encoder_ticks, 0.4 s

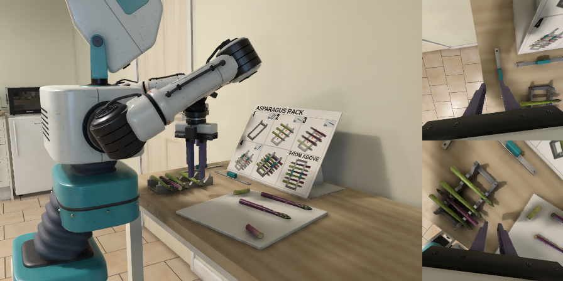R joints 119 7 -108 102 -63 72 51, 362 25 72, 0 1 -100, 58 -82 0, 27. L joints 102 50 -90 79 96 -101 -147, 523 341 111, 0 0 -100, 7 -100 0, 39. Torso joints 305. Base. Camera -143 -948 376, 49 85 -18, 87 -50 0
3403,2131,818,3212,1326,2863,2624,27,3206,2622,1028,2951,3136,899,378,39,305,0,0,2048

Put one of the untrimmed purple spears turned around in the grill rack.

3437,2191,769,3243,1345,2842,2765,27,3207,2621,1028,2951,3136,898,378,39,304,0,0,2048
